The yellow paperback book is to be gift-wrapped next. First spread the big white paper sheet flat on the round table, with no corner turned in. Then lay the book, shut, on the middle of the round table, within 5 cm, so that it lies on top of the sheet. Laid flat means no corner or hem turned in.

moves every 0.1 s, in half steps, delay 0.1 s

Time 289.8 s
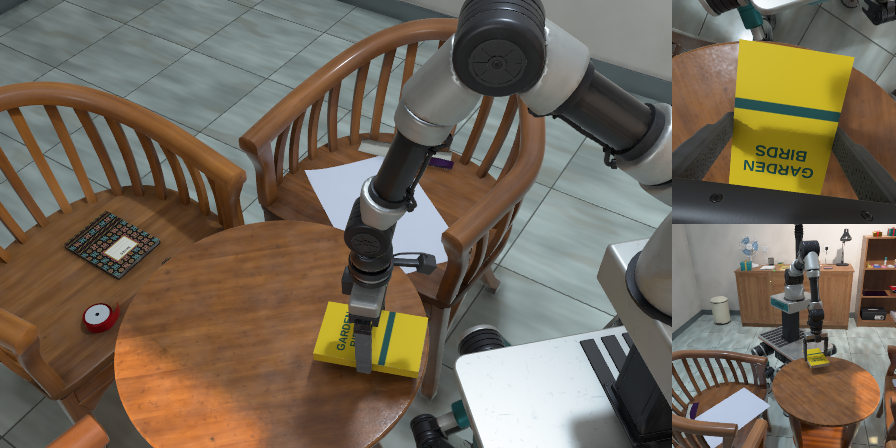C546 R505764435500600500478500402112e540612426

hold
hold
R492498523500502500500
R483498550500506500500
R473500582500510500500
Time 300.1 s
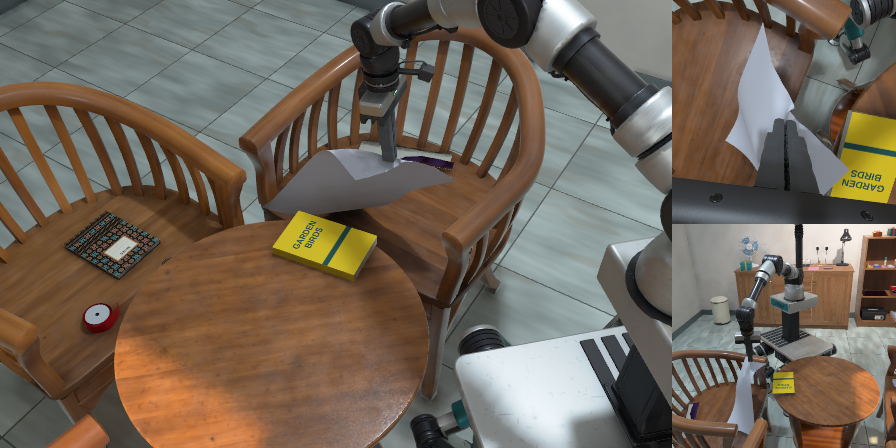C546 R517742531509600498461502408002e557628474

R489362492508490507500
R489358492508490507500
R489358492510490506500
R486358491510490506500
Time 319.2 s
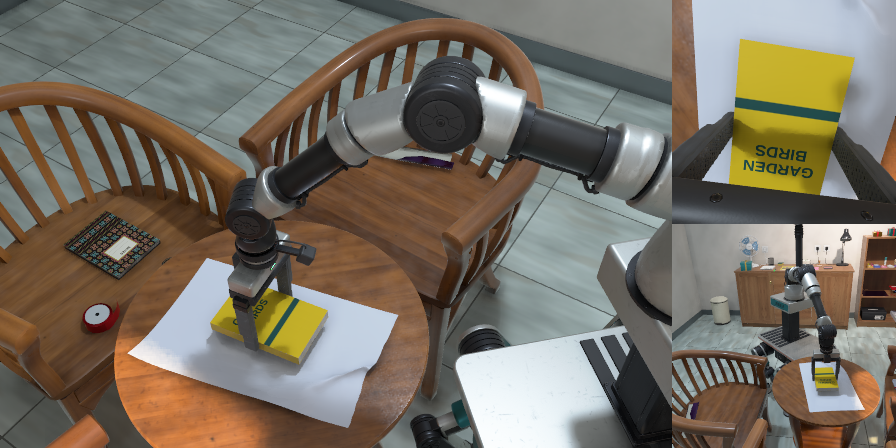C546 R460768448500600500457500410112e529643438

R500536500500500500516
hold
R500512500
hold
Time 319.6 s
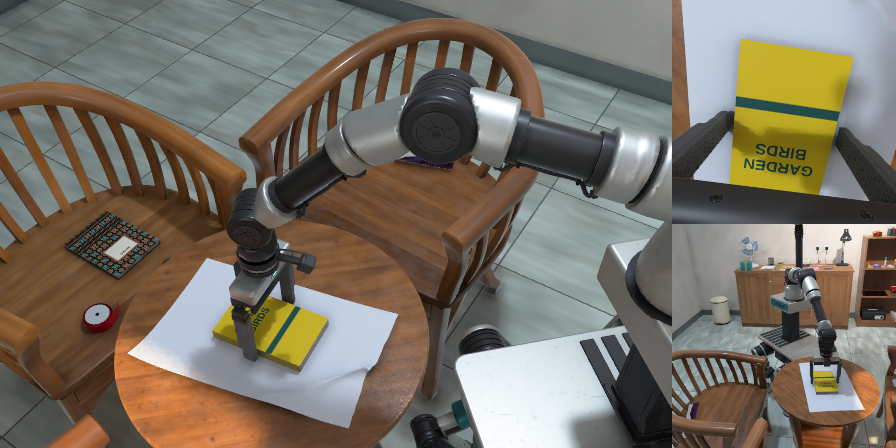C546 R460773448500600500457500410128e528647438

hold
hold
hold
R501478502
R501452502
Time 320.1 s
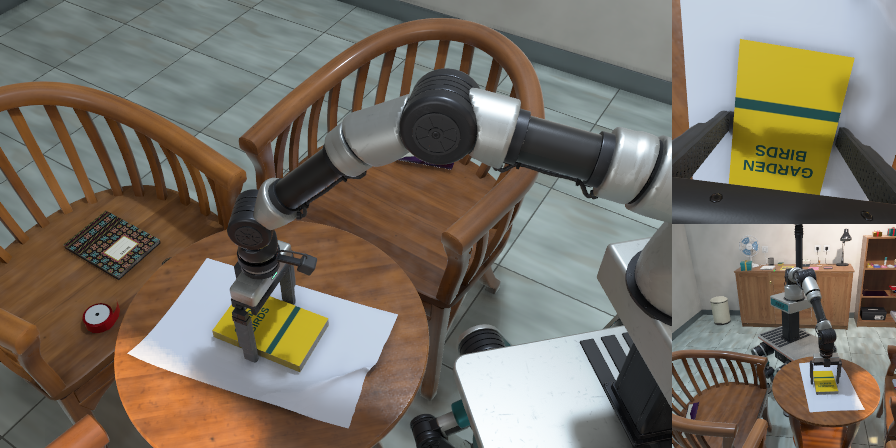C546 R460774448500600500457500410128e528647438

R504420500
R512400498
R535394493
R557398488
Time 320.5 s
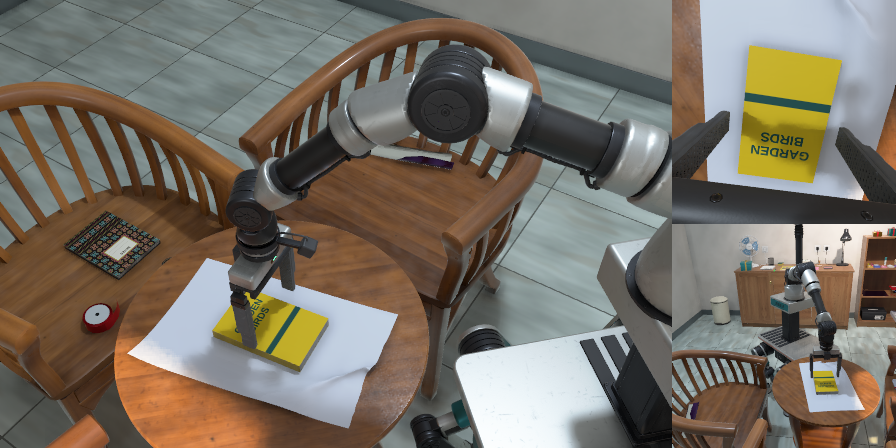C546 R461761448500600500457500410128e530638438

R579408483
R591416479
R595424479
R593432478
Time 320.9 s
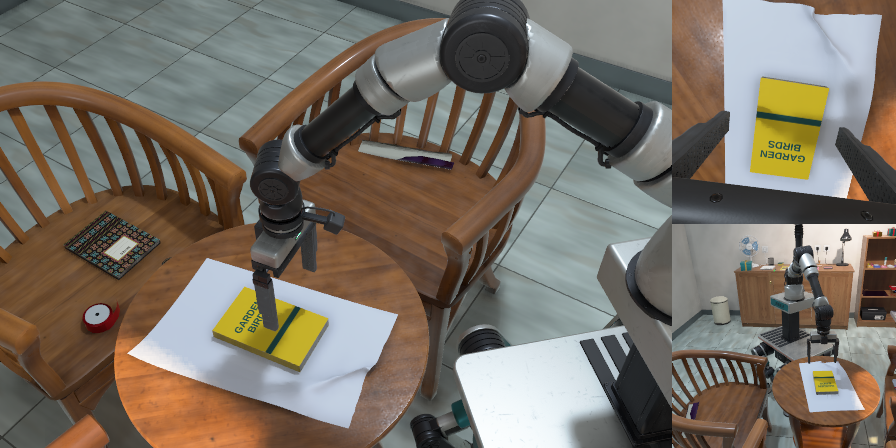C546 R475744445499600500457500410128e541614436

R578444481
R560458484
R536476490
hold
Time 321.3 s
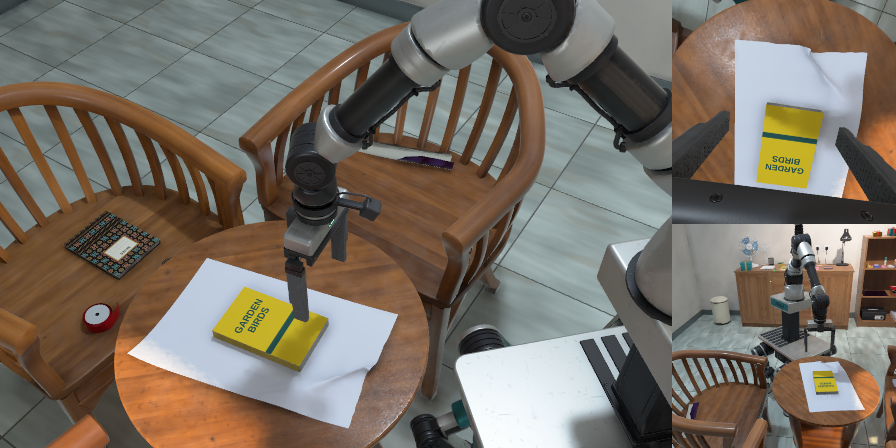C546 R485737442499600500457500410128e548605434

hold
hold
hold
hold
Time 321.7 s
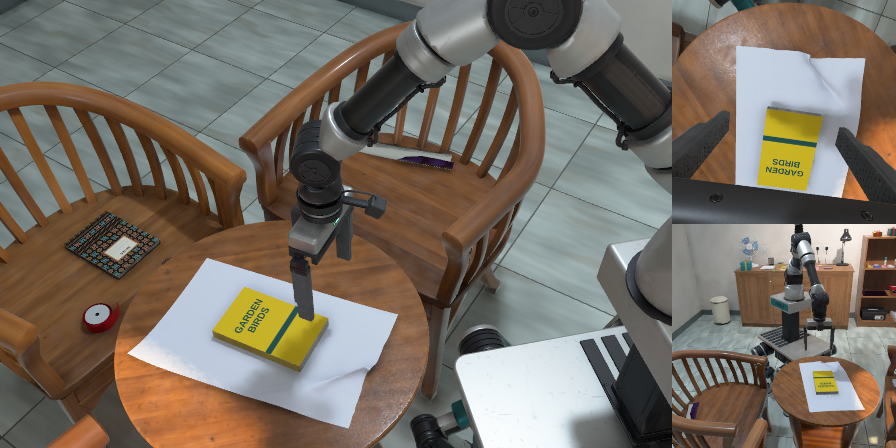C546 R487736442500600500457500410128e549603434

hold
hold
hold
hold
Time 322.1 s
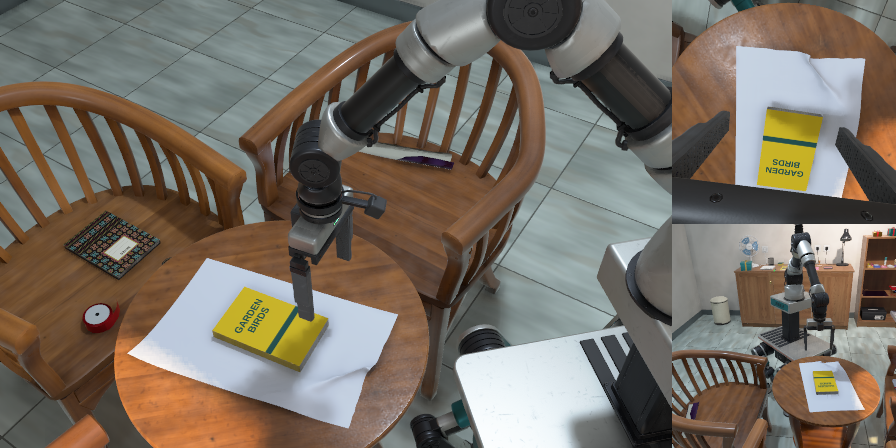C546 R487736442500600500457500410128e549603434

hold
hold
hold
hold
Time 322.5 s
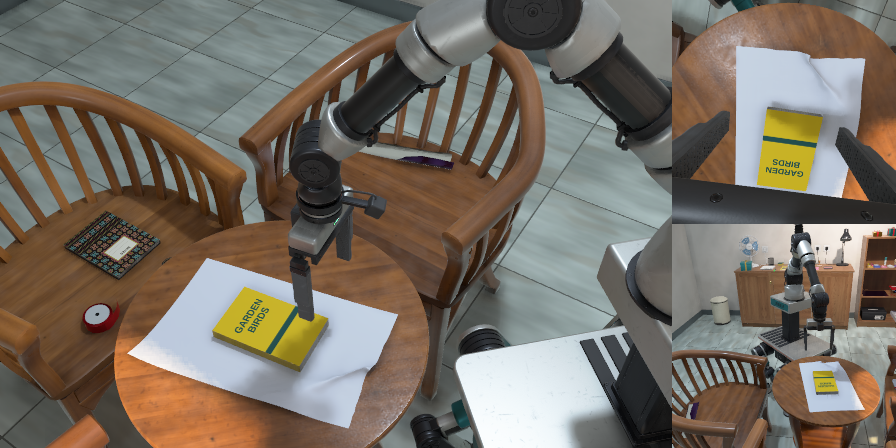C546 R487736442500600500457500410128e549603434

done
